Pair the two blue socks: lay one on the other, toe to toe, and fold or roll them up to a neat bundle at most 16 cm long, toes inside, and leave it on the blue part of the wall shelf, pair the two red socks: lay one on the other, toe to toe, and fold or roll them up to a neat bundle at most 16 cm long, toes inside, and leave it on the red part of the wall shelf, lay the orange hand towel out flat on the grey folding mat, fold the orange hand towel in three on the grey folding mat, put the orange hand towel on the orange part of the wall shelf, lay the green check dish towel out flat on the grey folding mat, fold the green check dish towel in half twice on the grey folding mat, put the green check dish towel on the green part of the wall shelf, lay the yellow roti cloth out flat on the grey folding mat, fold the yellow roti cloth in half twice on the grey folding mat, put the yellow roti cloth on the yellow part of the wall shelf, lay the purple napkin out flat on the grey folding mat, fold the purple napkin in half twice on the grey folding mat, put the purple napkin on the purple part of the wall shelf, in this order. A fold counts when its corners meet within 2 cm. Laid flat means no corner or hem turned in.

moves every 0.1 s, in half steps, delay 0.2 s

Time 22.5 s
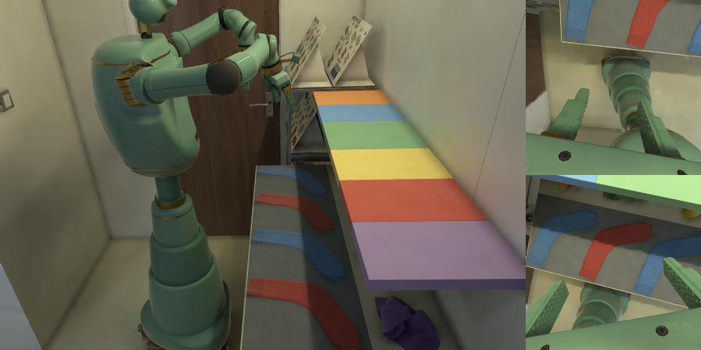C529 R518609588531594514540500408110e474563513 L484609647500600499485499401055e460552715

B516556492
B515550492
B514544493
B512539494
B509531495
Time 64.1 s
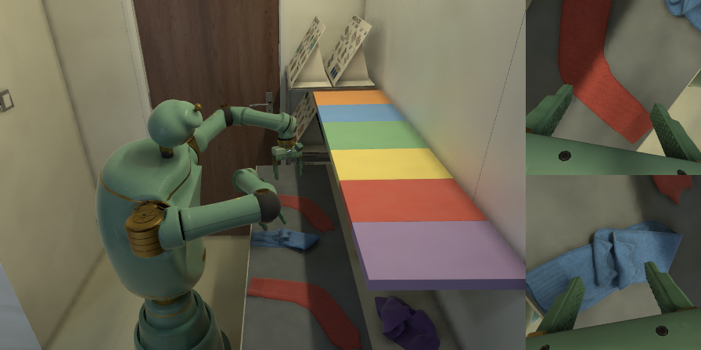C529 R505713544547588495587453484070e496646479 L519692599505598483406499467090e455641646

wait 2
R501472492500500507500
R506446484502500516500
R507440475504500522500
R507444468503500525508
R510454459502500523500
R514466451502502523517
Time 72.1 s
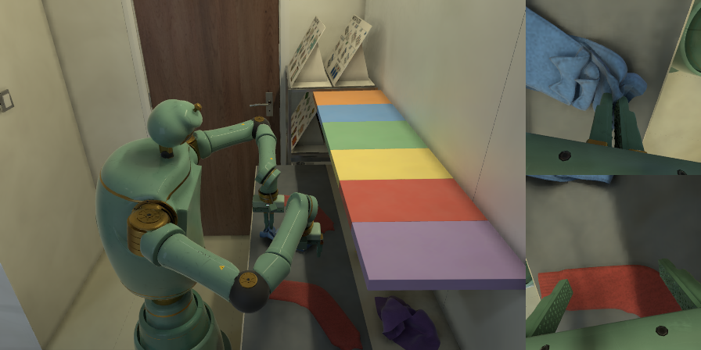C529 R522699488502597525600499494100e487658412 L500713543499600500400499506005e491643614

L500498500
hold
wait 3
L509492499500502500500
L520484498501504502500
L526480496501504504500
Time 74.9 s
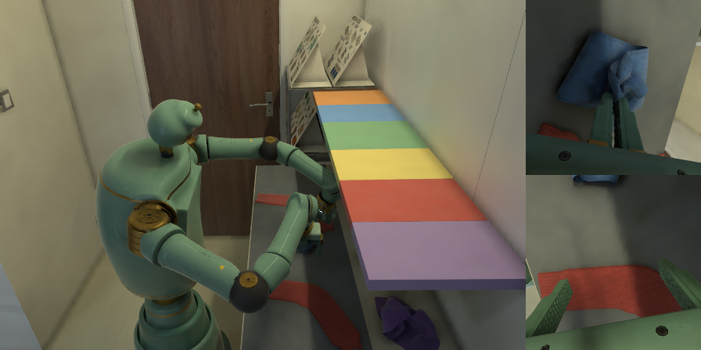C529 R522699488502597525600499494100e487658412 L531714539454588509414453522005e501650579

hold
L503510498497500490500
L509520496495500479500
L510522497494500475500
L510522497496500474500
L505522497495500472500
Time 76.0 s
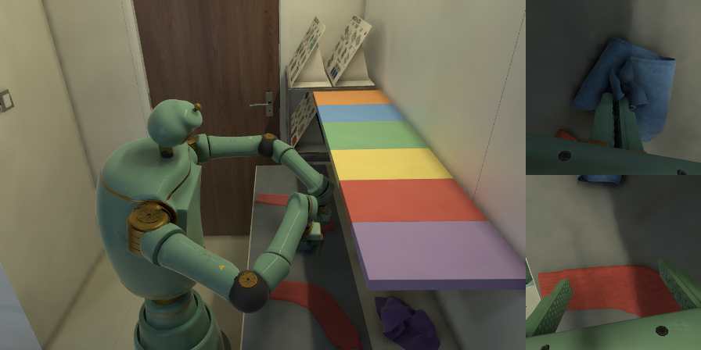C529 R522699488502597525600499494100e487658412 L534721538483598503404483523004e499652592

L509498499500500493520
L520496498497500485531
L525498497496500484500
L525500494498500487508
L527498493499500488500
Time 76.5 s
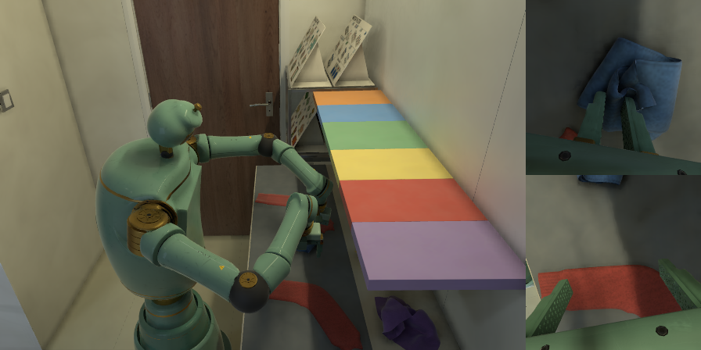C529 R522699488502597525600499494100e487658412 L538721537491600501403491524035e499652593

L529498492497500490500
L528500495497500492500
L526500496498500494500
L526500496
L526502496502500499505
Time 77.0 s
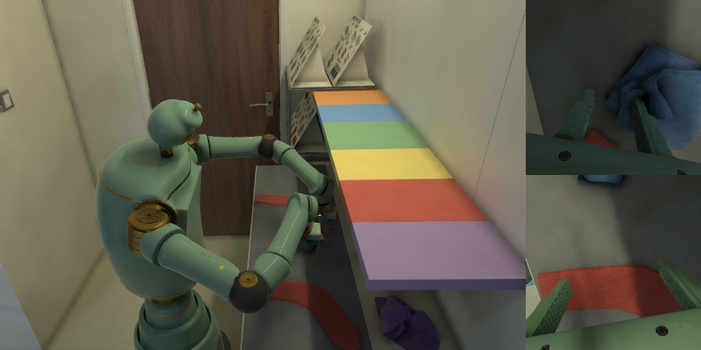C529 R522699488502597525600499494100e487658412 L545721535499600500403499524042e499654590

L523502494
L518500494499500498500
L510500497499500498497
hold
hold
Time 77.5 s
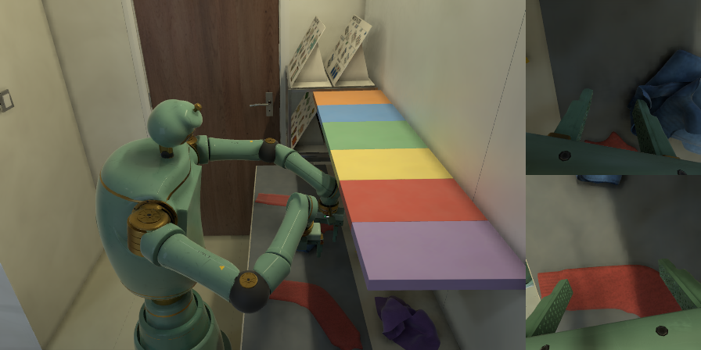C529 R522699488502597525600499494100e487658412 L551721534499600500403499524047e500655585

hold
hold
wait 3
L504484502499498488500
L505468504499496478500
L505458511500494473500
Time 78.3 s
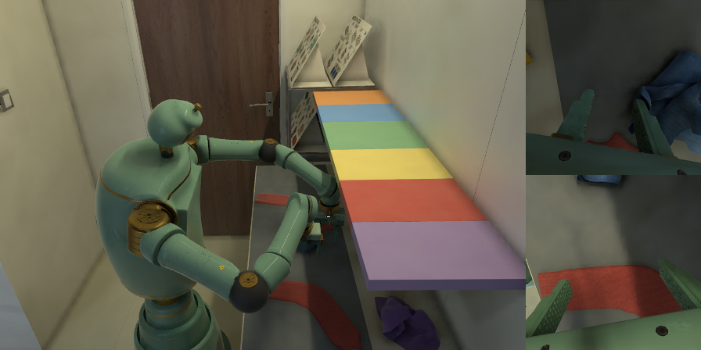C529 R523699488502597525600499494100e487658412 L552720534503600500403503523044e500654586

L506456515499494471505e492466547
L501460519495492476500
L492464523494490485508
R498498501 L476464535492490496500
L459464546491488504507
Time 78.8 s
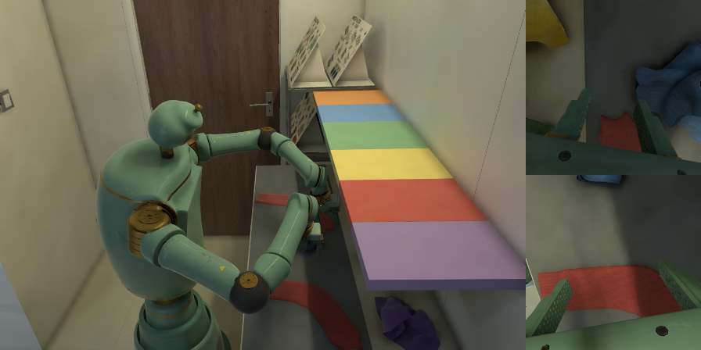C529 R523699488502597525600499494100e487658412 L552709539526597498405526516057e497646599

L445470557491488504500
L437478563492488506505
L434482562492490506500
L440486558492492506500
L463494534
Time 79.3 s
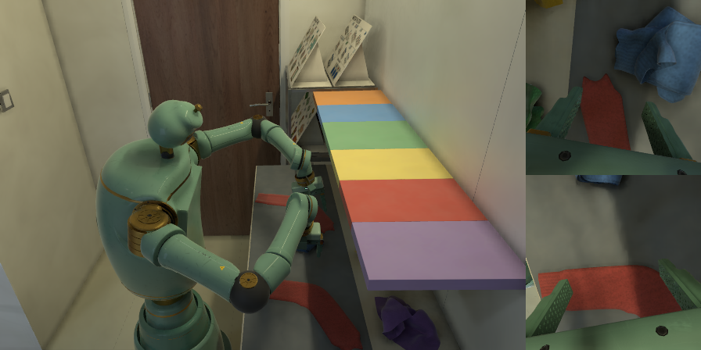C529 R522699488502597525600499494100e487658412 L537702554524597492403525503069e487642620

L488498511500498503500
L500500500
hold
L496500498501500502491
L490498485503502500500
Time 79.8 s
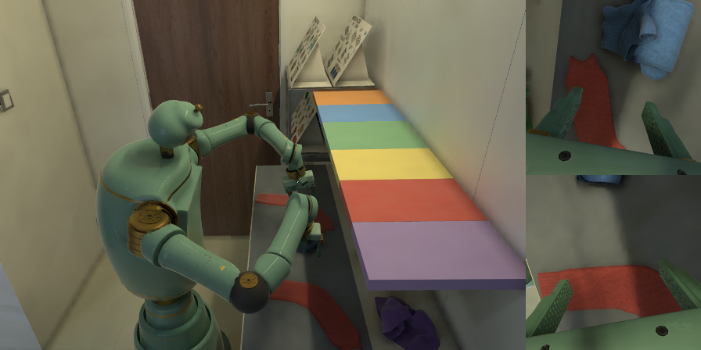C529 R522699488502597525600499494100e487658412 L533701558523597491403523500069e483642625

L483500473503504500482
L483504466503504500500
L484508464506504501487
L486510463506504501500
L488510462506504501487
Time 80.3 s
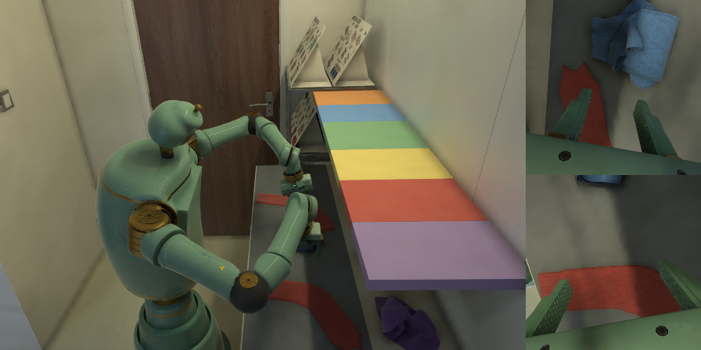C529 R522699488502597525600499494100e487658412 L530702551522597494403522504036e487641620

L487512465506504501500
L489514468506506501486
L492518471506506501500
L496520474506504501500
L498524477504504502500
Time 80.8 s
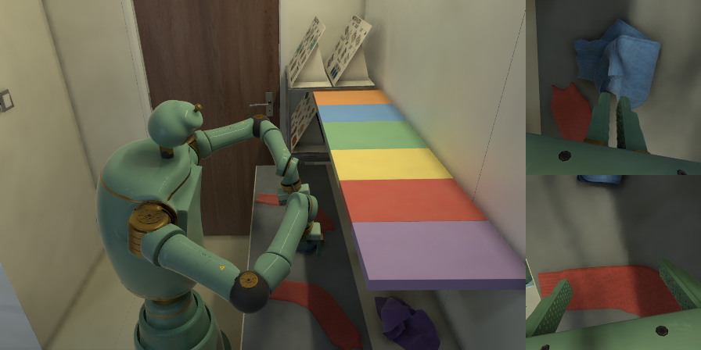C529 R522699488502597525600499494100e487658412 L527706542521598498403521510009e492641610

L500530480501506502500
L508536484500506503500
L513540488501504504503
L520534490502502503503
L527522493500502500494
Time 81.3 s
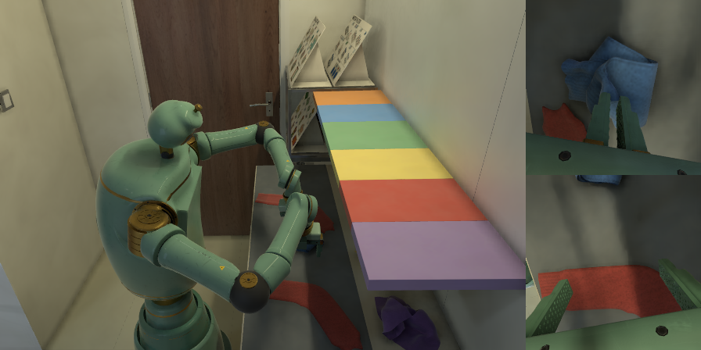C529 R522699488502597525600499494100e487658412 L529717536517599500403517515012e496647604

L530516493
L534512496
L538510495500500500500
L538506495
L534506496
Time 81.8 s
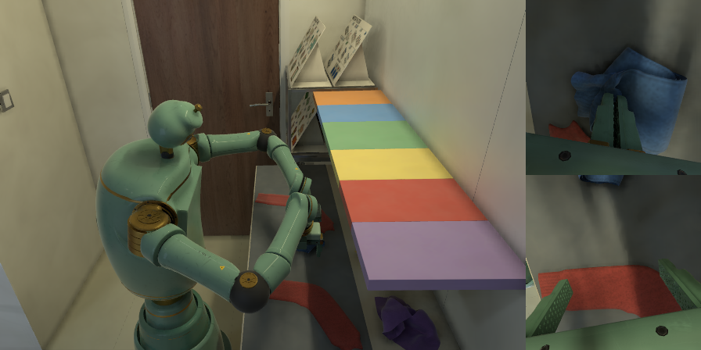C529 R522699488502597525600499494100e487658412 L538720535517599500403517515003e497651599

L532504497
L529502499
L526502499
L516502501
hold
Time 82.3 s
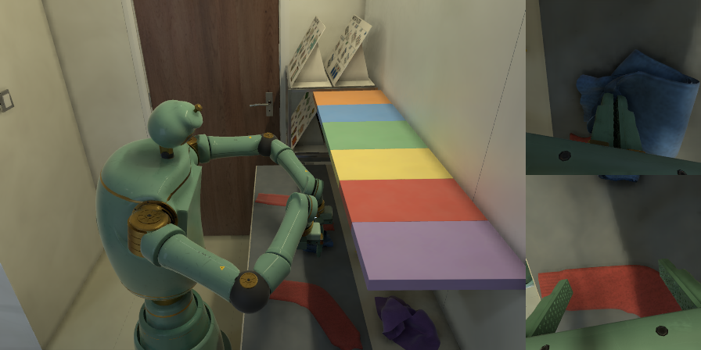C529 R522699488502597525600499494100e487658412 L547722534517599500403516515003e499653594

hold
hold
hold
hold
L500476500499498496500
L501454502499496491507e498466511
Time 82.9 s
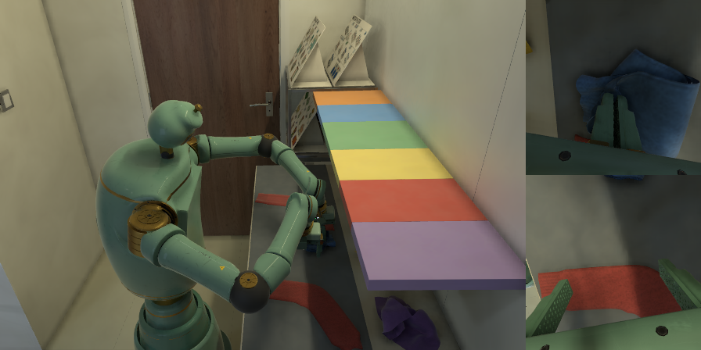C529 R522699488502597525600499494100e487658412 L547722534517599500403517515003e499654594

L500446503499496491500
L494446505498494494523
L474448504
L455454505500496503540
L441466508501496504500
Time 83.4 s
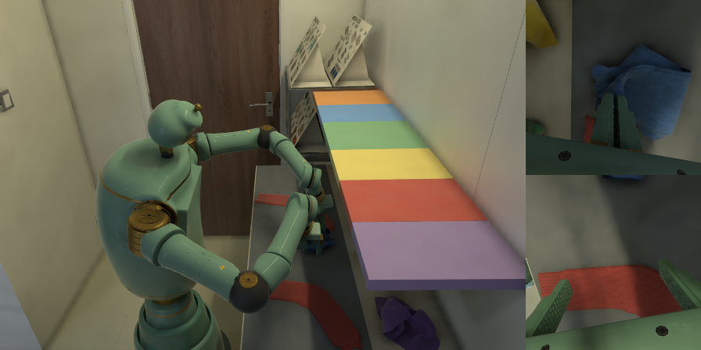C529 R522699488502597525600499494100e487658412 L544707535523597499403523511030e498644598

L436480507499496506512
L436494504499496506500
L441502503500496507510
L445510502500496507500
L452514502499496506500
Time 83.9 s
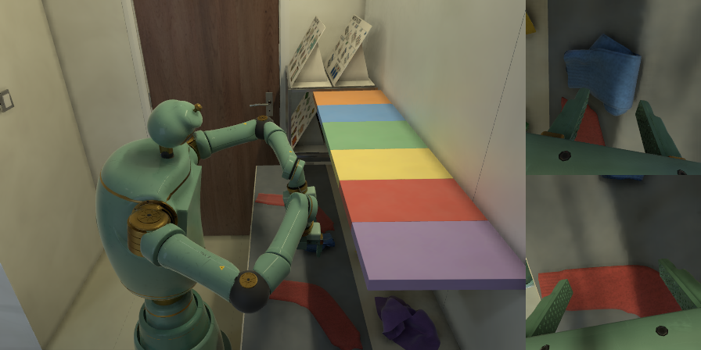C529 R522699488502597525600499494100e487658412 L527704537519598500402519507065e495638604

L471510501
hold
hold
hold
L512508499501498502500
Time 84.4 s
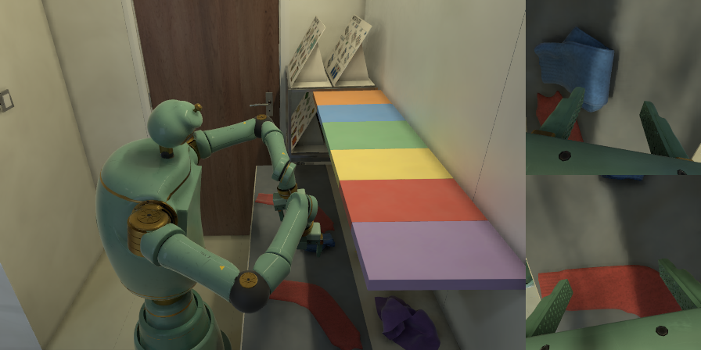C529 R522699488502597525600499494100e487658412 L522706537517599499402517505065e494639606

L524516500
L532524499500496503500
L530526501498496504503
L522530499
L513536498500498500496
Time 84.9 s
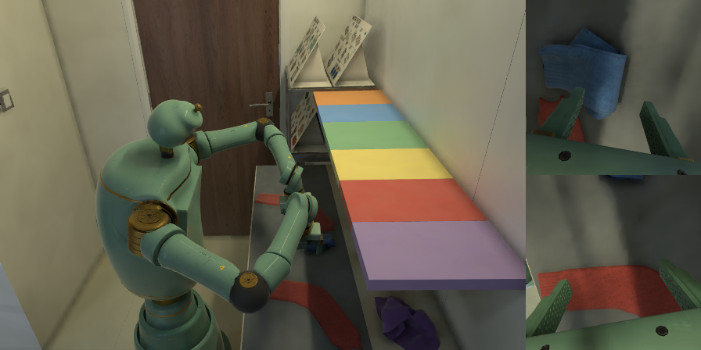C529 R522699488502597525600499494100e487658412 L529711537514599500401514502068e496643603

L508538497500498500500
L506540498
L503538498
L500532497
L500520497
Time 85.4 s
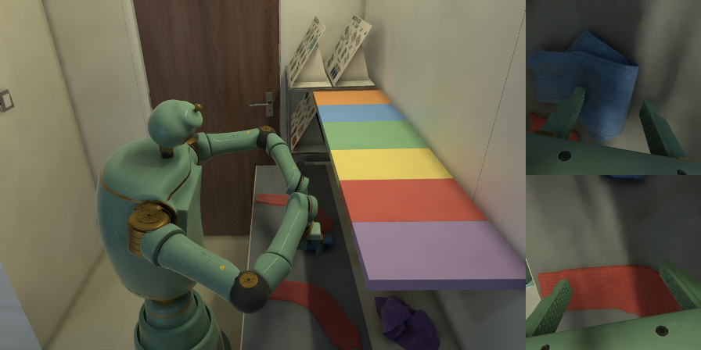C529 R522699488502597525600499494100e487658412 L531722536513599500401513501064e497650601

hold
hold
hold
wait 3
L503502500500500497491
L504502499500500493479
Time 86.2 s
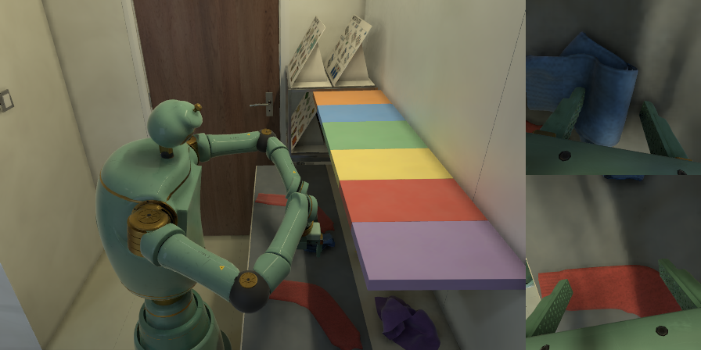C529 R522699488502597525600499494100e487658412 L531724536514599500401514501064e497651601

L507502500500500493500
L508504501499500491490
L510504500499500488490
L508504501499500488490
L510504500499500488490
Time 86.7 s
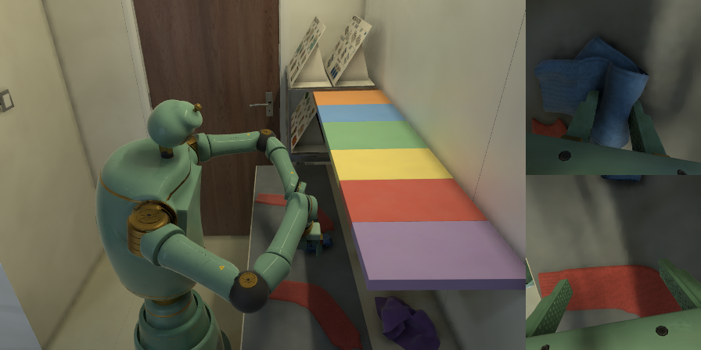C529 R522699488502597525600499494100e487658412 L534724536523597499403523501034e496652601

L510504503502500489490
L508504501502500489490
L508506501500500490490
L506506501500500490491
L502508503500500493493
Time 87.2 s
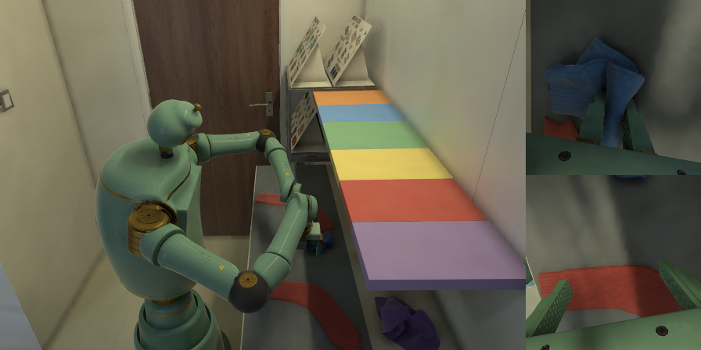C529 R522699488502597525600499494100e487658412 L536723535534594499406534501015e496652602

L502508503500500497493
L501508502500500500493
hold
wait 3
L497488502500498497500
L492466503501498494500
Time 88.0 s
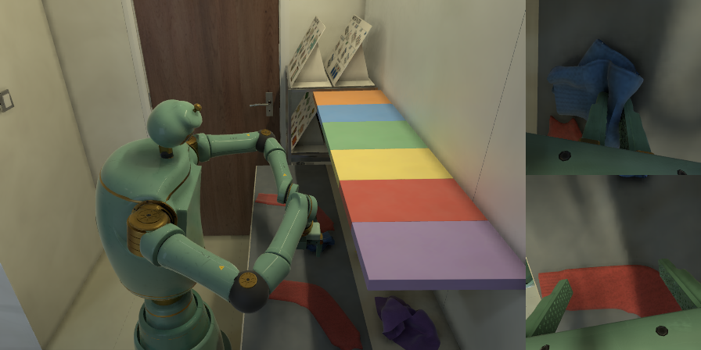C529 R522699488502597525600499494100e487658412 L537723536537593499407537502014e496653603

L489452505500500493500
L485444506500500490500
L483442510501500487500
L481442511499500486500
L478446514499500486500
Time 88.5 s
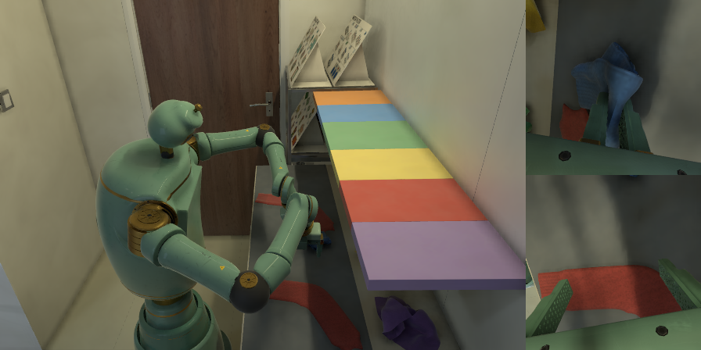C529 R522699488502597525600499494100e487658412 L533711537545589499411545501013e494645607

L476450517501500484500
L474454519501500484500
L476462515499500488500
L487478509
hold
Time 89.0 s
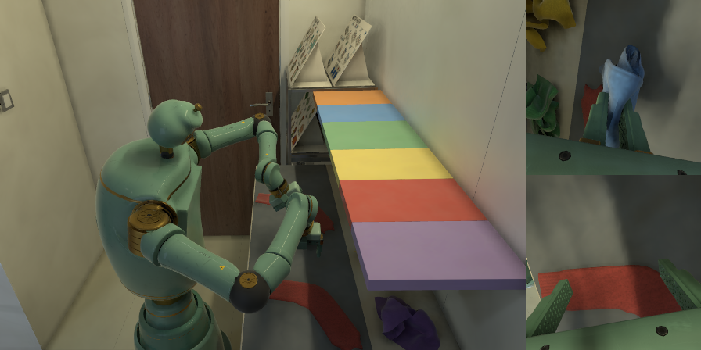C529 R522699488502597525600499494100e487658412 L527697541556583498417556501013e491637613

L500498500502500499500
hold
hold
hold
hold
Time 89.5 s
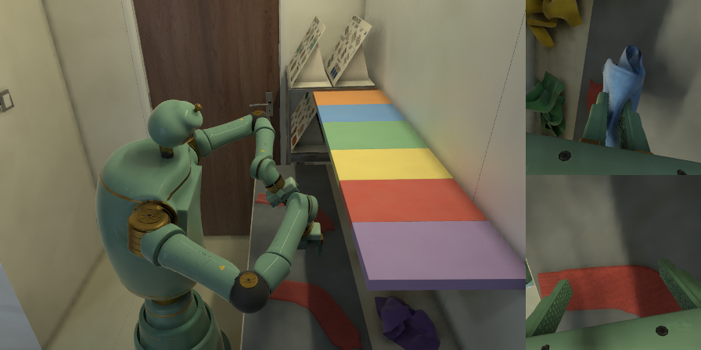C529 R522699488502597525600499494100e487658412 L526697542557582499418557501013e490637613

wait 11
B500502500
B500510500
L498500501 B501520500
B501530500
L501500504499500498500 B501539500
B501547499
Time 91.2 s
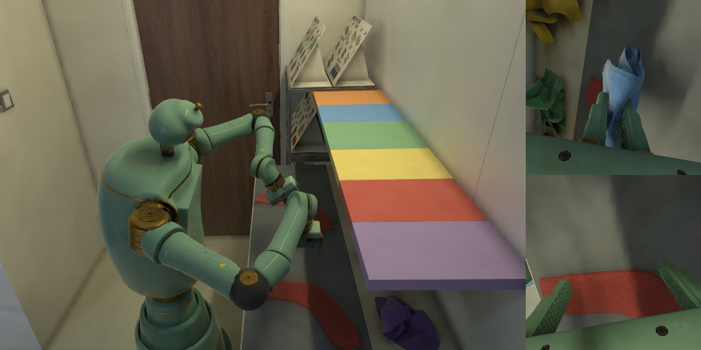C529 R523699494502597525600499494100e487658420 L527697548557582499418557502013e491637621

B501552499
B501556499
B502558499
B502558499
B501555500
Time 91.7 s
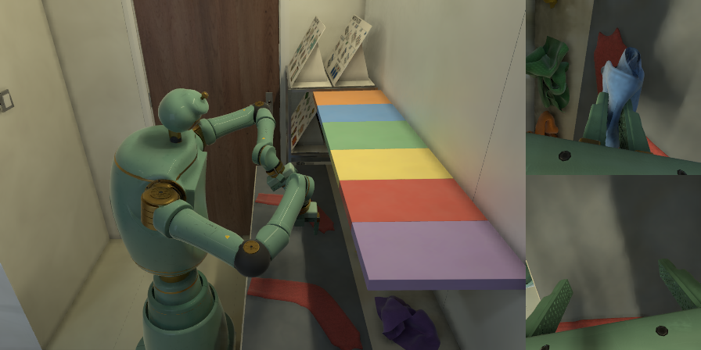C529 R523699522502597525600499494100e488658449 L528697575557582499418557502013e492637650

B501550500
B501544499
B501535499
B501526500
B500516500
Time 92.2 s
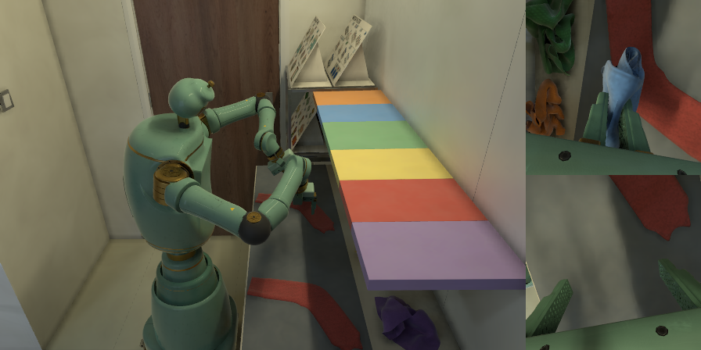C529 R524699549502597525600499494100e489658474 L529697603557582498418557502013e493637676

hold
hold
hold
hold
hold
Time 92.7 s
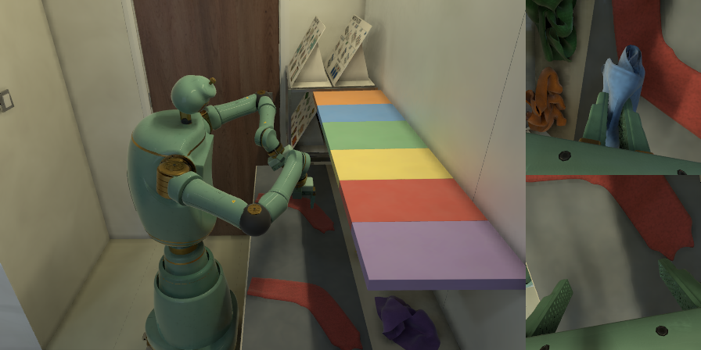C529 R525699554502597525600499494100e489658478 L529697608557582498418557502013e493637680

hold
hold
hold
hold
L490474507
